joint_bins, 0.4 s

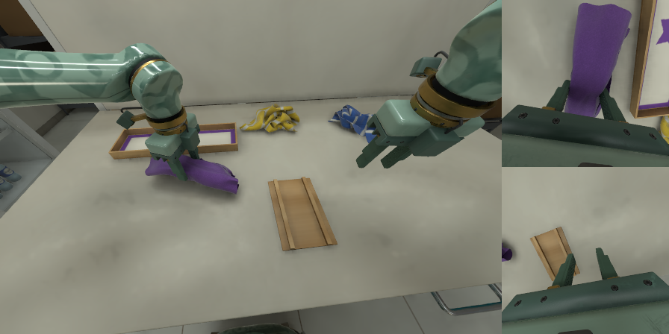R joints 131 68 -89 133 -117 118 -148, 431 -268 948, 17 0 -99, -10 -100 -2, 39. L joints 127 31 -107 104 -104 95 -71, 527 120 866, 0 -1 -100, 93 -37 1, 54. Torso joints 157. Base. Head -6 49. Camera 232 -8 1184, 66 -6 -75, -10 -100 0

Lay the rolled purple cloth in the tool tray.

128 128 128 128 128 128 128 91 130 138 125 121 127 132 138 121 128 128 128 128 128 128
